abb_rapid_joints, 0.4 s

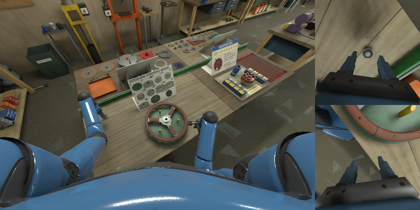R joints 16 -9 122 0 -114 70, 358 -293 104, 0 1 -100, 100 7 0, 58. L joints 29 26 74 0 -100 -60, 525 464 81, -1 0 -100, 51 86 0, 59. Torso joints 789. Base. Camera 102 -1 847, 55 -1 -83, -2 -100 0
T_ROB_R: MoveAbsJ [16.0,-8.5,122.2,0.4,-113.8,70.3], vmax, fine, tool0;
T_ROB_R: g_MoveTo 58.0;
T_ROB_L: MoveAbsJ [29.1,25.9,73.6,-0.2,-99.9,-59.9], vmax, fine, tool0;
T_ROB_L: g_MoveTo 58.5;
Set_torso [789.1];
Set_base [0.0,0.0,0.0];

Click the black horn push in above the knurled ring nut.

T_ROB_R: MoveAbsJ [35.2,-9.4,122.9,-0.2,-113.7,50.9], vmax, fine, tool0;
T_ROB_L: MoveAbsJ [28.5,27.3,66.4,0.0,-93.6,-60.0], vmax, fine, tool0;
